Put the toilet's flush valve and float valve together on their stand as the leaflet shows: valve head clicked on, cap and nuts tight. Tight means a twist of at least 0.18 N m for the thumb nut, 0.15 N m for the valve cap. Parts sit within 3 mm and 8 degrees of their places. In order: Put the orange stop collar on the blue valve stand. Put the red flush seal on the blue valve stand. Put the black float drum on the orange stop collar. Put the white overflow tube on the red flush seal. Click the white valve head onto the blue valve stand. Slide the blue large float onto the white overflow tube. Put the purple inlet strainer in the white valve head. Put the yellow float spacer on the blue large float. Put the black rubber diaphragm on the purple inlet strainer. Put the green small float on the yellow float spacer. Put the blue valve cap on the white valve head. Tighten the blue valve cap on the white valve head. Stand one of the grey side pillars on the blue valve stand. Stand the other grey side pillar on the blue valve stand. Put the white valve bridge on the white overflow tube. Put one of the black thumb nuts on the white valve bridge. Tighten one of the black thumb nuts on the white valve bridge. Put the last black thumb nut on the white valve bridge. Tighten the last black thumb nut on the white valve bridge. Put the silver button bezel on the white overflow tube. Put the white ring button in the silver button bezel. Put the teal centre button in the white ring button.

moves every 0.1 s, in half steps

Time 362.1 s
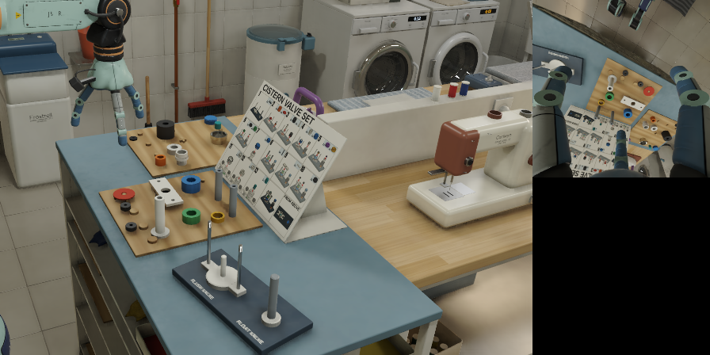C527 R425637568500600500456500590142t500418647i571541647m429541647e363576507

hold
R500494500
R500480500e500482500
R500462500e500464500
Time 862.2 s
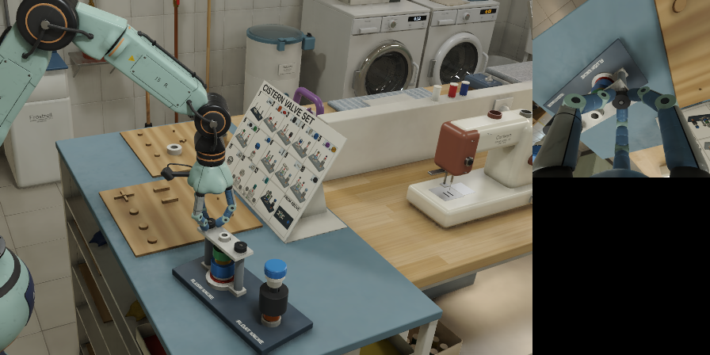C527 R480682546500600499549500587019t500483646i515509646m485511646e408572535

R500502498500536500500
R500502498500530500500
R500502498500526500500m529478476
R500502498500522500500
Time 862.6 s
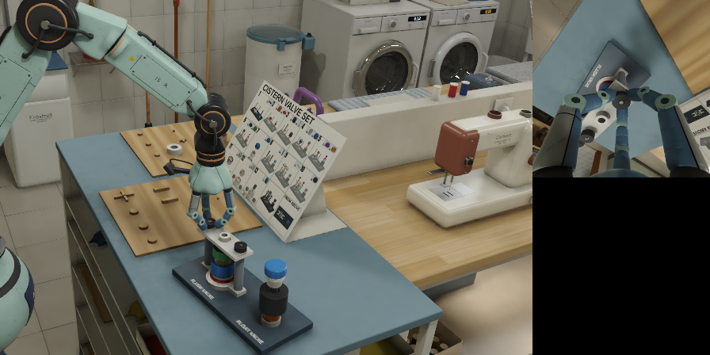C527 R480682546500600499569500572019t500483646i515509646m485511646e408572535

R500500498500518500500
R500502498500516500500
R500502498500514500500
R500500498500514500500
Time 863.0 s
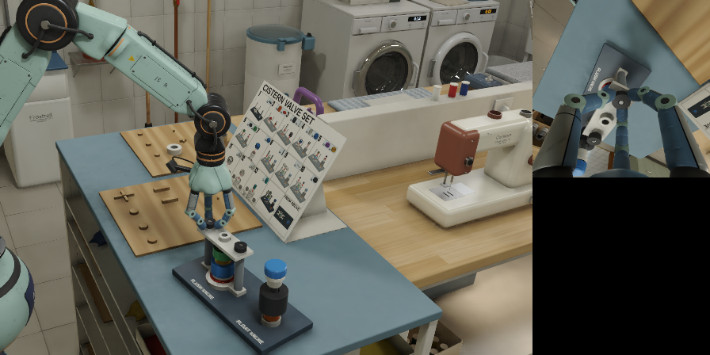C527 R480682546501600500578500563019t500483646i515509646m485510646e408572535

R500502498500514502500
R500502498500514500500
R500502498500514500500
R500500498500514500500m528477477
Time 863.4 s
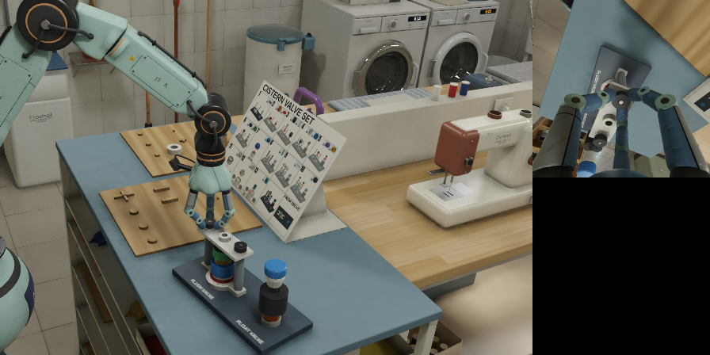C527 R480682546500600500584500555019t500483646i515509646m485510646e408572535

R500502498500514500500
R500502498500516500500
R500502498500516500500
R500500498500514500500
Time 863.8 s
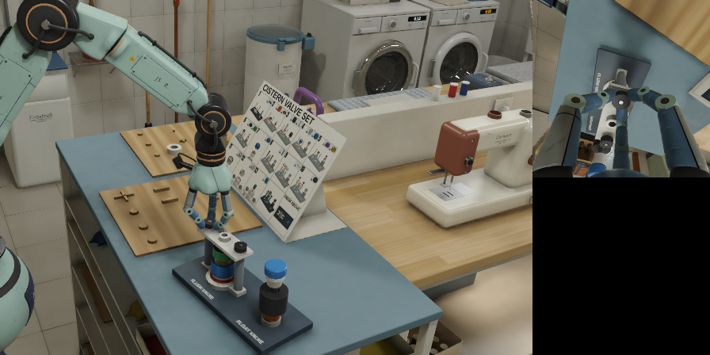C527 R480682546500600500590500544019t500483646i515509646m485510646e408572535

R500502498500514500500i470481477
R500502498500514500500
R500500498500514500500
R500502498500514500500
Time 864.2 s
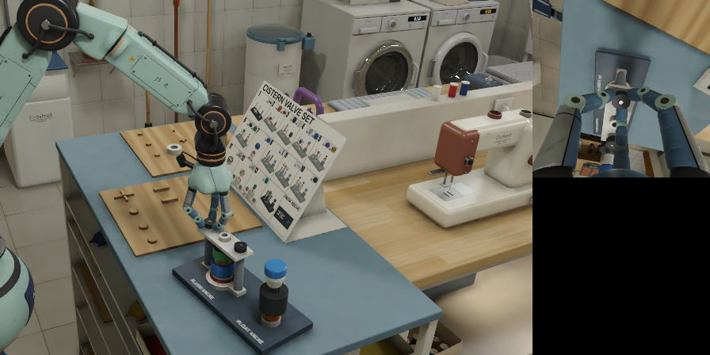C527 R480682546500600500595500533019t500482646i515509646m485510646e408572535

R500502498500514500500
R498502498500514500500
R498502498500514500500
R498500498500516500500
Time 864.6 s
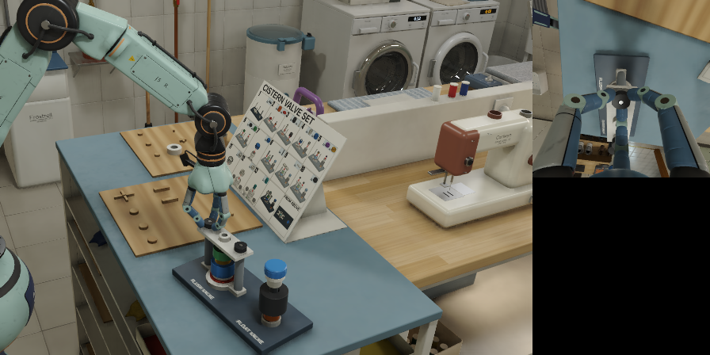C527 R480682546500600500598500522019t500482646i515509646m485510646e408572535

R498502498500516500500
R498502498500514500500
R498502498500514502500
R500502498500514502500
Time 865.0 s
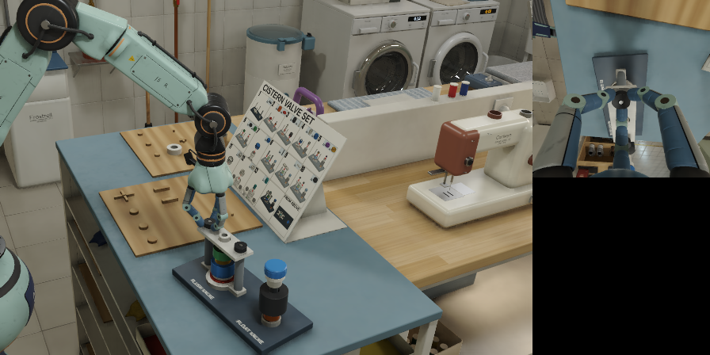C527 R480682546500600500599500510019t500482646i515509646m485510646e408572535

R498502498500514500500
R498500498500514500500
R498502498500514500500
R498502498500514500500
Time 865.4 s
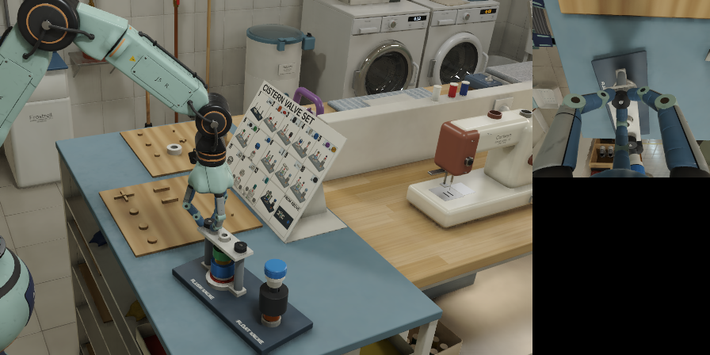C527 R480682546500600500600500499019t500482646i516509646m485510646e408572535

R498502498500516500500m527477477
R498502498500516500500
R498500498500514500500
R498502498500514500500
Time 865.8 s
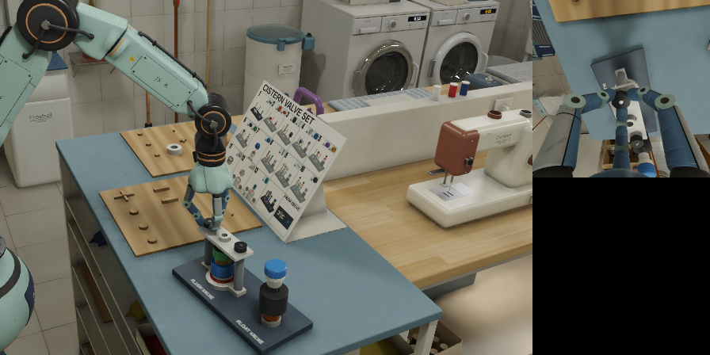C527 R480682546500600500599500489020t500482646i516509646m485510646e408572535

R498502498500514500500
R498502498500512500500
R498502498500508502500
R498500498500506502500
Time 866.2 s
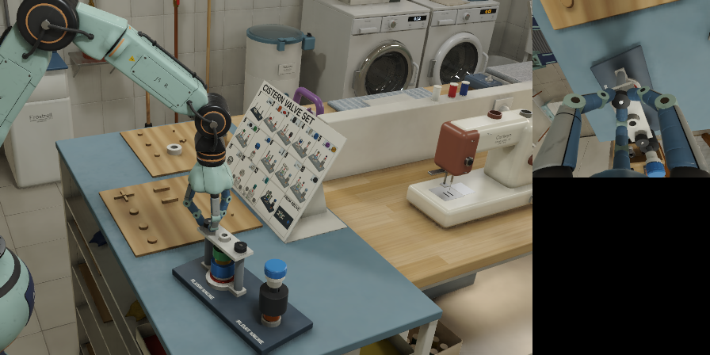C527 R480682546500600500598500478020t500482646i516509646m485510646e408572535

R498502498500506500500
hold
R498502498500504500500
R498500498500506500500
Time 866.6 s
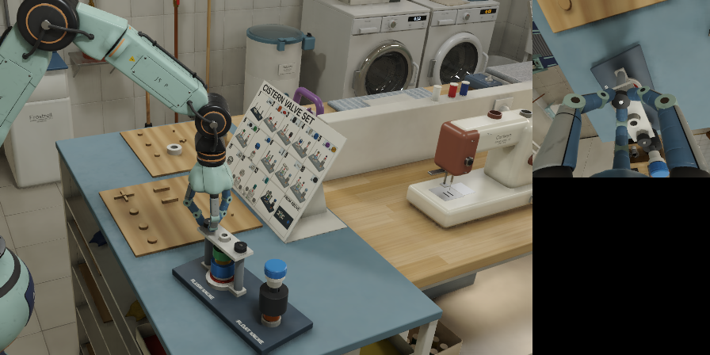C527 R480682546500600500597500475019t500482646i516509646m485510646e408572535

hold
R498502498500504500500i470482477m526476477
R498502498500504500500
R498502498500504502500
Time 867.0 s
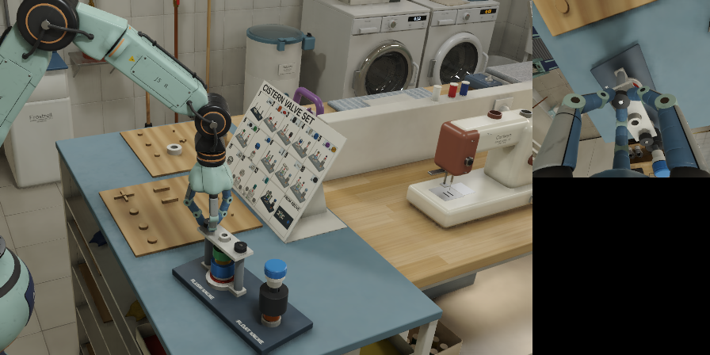C527 R480682546500600500596500471020t500482646i516508646m485510646e408572535

R498502498500506502500
hold
R498502498498504500500
R498502498498506500500
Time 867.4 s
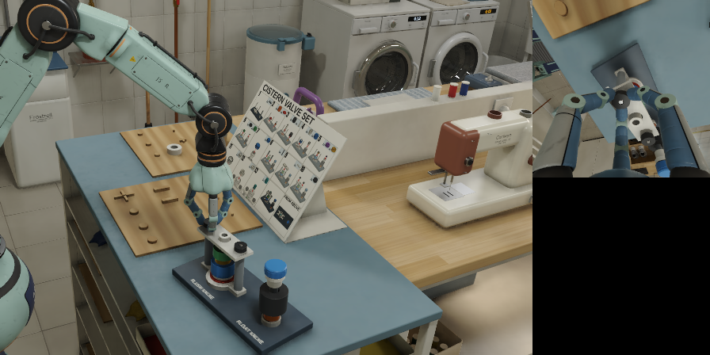C527 R480682546500600500594500467020t500482646i516508646m485510646e408572535

R498502500500504500500
R498502498500504500500
R498502498500504500500
R498500500500504500500t500526484i470483477m525475478
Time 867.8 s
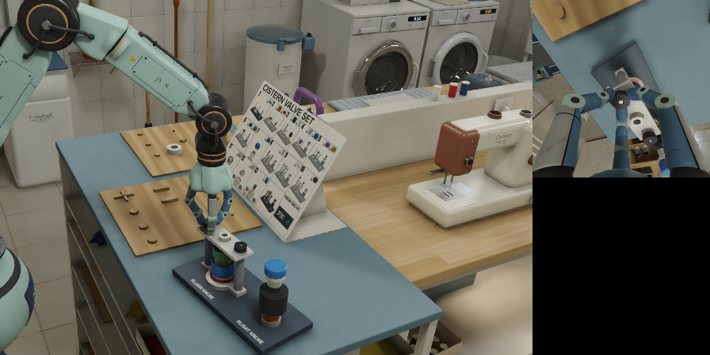C527 R480682546500600500593500464020t500482646i516508646m485510646e408572535

R498500498500506500500
R498502498500506500500
R498502500500504500500
R498502500500504500500
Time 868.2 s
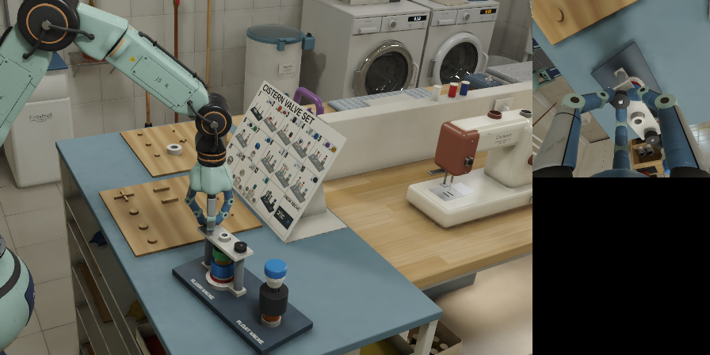C527 R481682546500600500592500460019t500482646i515508645m485509646e408572535

R498502498500504500500
R498502498500504500500
R498502500500504500500
R498502500500506500500
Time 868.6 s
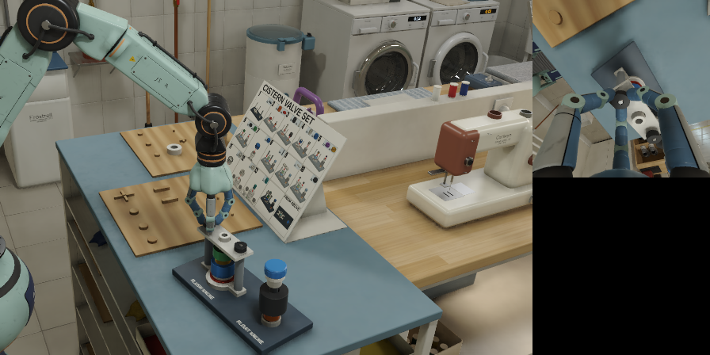C527 R481682546500600500590500457019t500482646i516508645m485509646e408572535

R498502498500506500500
R498502498500504500500
R498500500500504502500
R500500500500500500500
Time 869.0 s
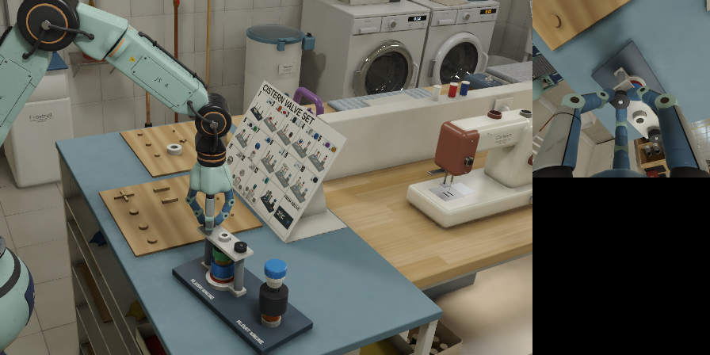C527 R481682546500600500589500454020t500482646i516508645m485509646e408572535

hold
Ri471484478
hold
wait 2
R500500498500502500500
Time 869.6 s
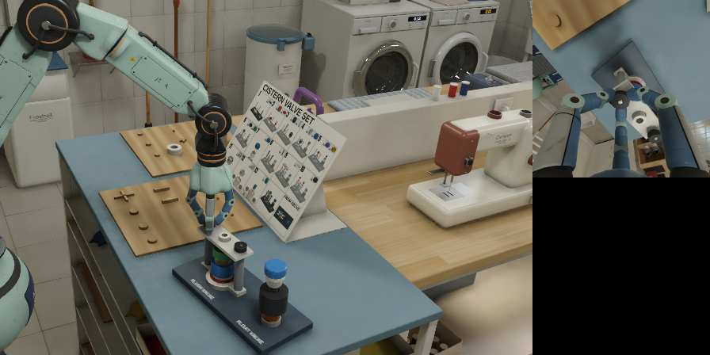C527 R481682546500600500589500454020t500481646i515508645m484509646e408572535

R500500498500504500500
R500500498500506500500
R500500498500506500500
R500500498500506500500
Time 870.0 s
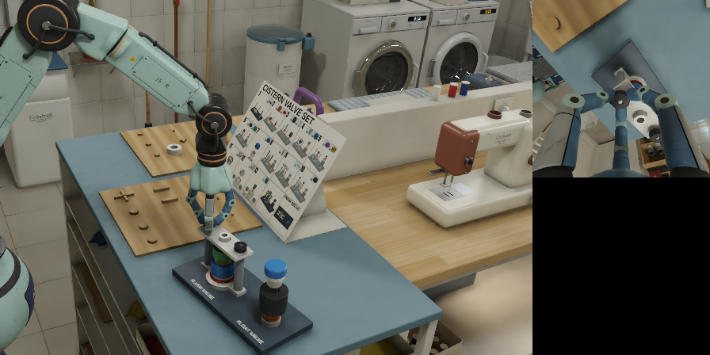C527 R481682546500600500587500451020t500481646i515508645m485509646e408572535

R500500498500506500500
R500500500500506498500
R500500500500506498500t501527484i471484479m524476479
R500500500500506500500
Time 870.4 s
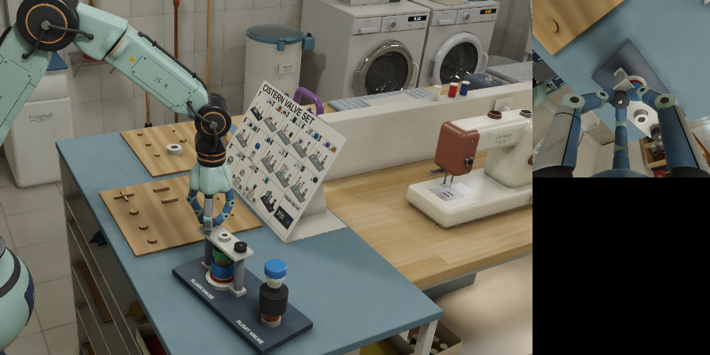C527 R481682546500600500585500448020t500481646i515508645m485509646e408572535

R500500500500506500500
R498500500500506500500
R498500500500506500500
R498500500500508500500
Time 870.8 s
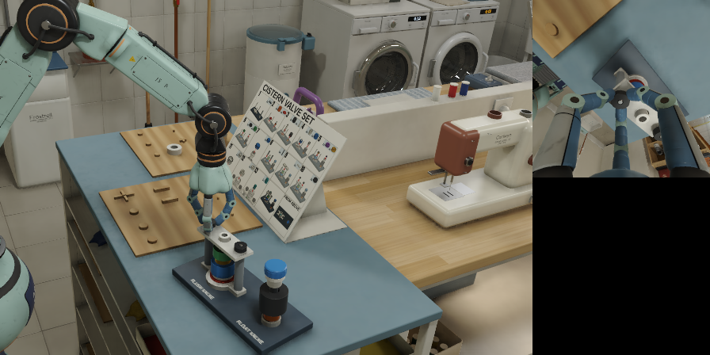C527 R481682546500600500583500444020t500481646i515508645m484509646e408572535

R498500500500508500500
R498500498500506500500
R498500498500506500500
R498500500500506500500
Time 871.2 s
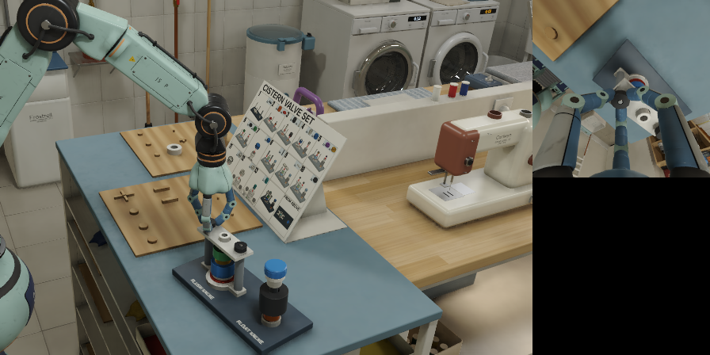C527 R481682546500600500580500441020t500481646i516508645m485509646e408572535

R498500502500506500500
R498500502500506500500
R498500500500506500500
R498500500500508500500
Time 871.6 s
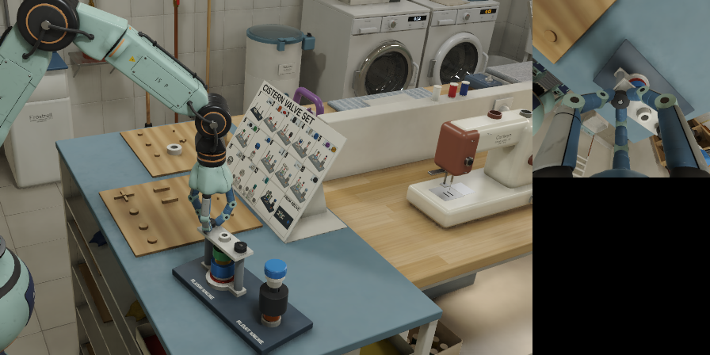C527 R481682546500600500578500438020t500481646i515508645m485509646e408572535

R498500500500508500500
R498500500500506500500
R500500500500506500500
R498500502500506500500
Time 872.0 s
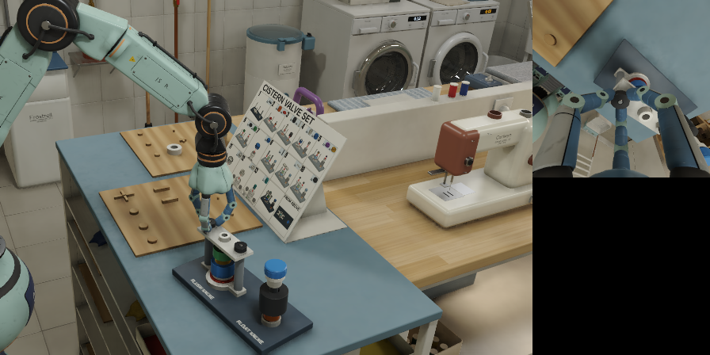C527 R481682546500600500575500434020t500481646i515508645m485509646e408572535

R498500502500506500500
R498500500500508500500
R498500500500508500500t501528483i472484480m524475479
hold
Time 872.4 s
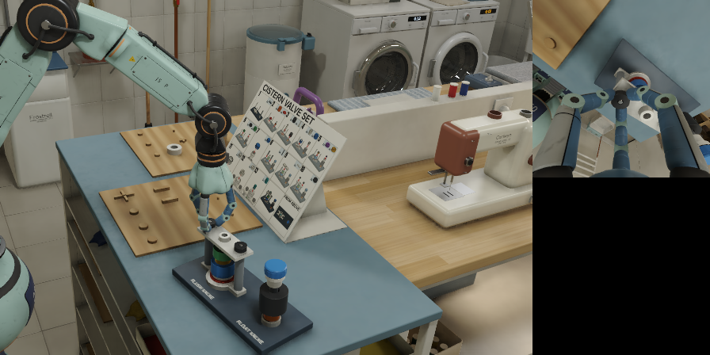C527 R481682546500600500573500431020t500481646i516508645m485509646e408572535

R498500500500504500500
hold
hold
R498500502500504500500
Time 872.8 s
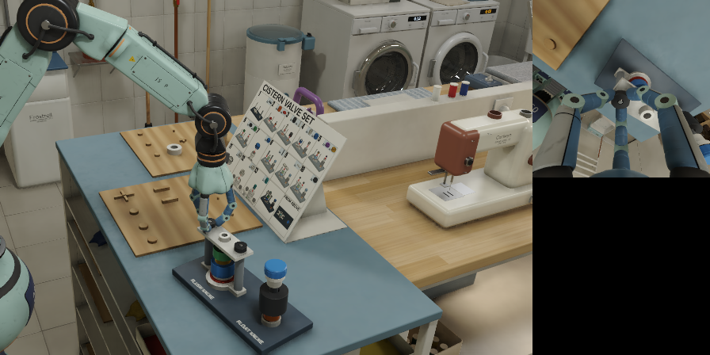C527 R481682546500600500572500430020t500481646i516507645m485509646e408572535

hold
hold
R498500500500502500500t501528483m523474479
R498500500500504500500
hold
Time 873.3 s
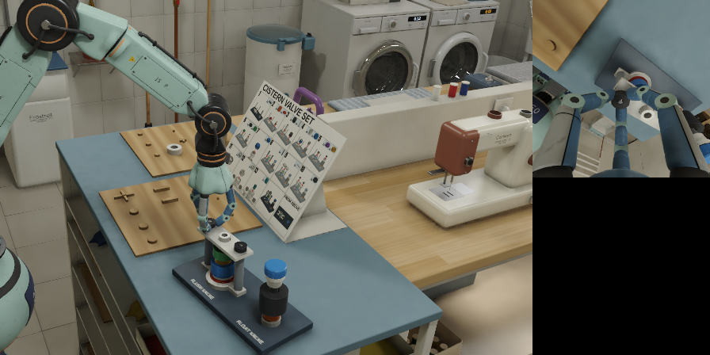C527 R481682546500600500571500429020t500481646i516507645m485509646e408572535

hold
R498500500500504500500
R498500500500506500500
R498500502500506500500
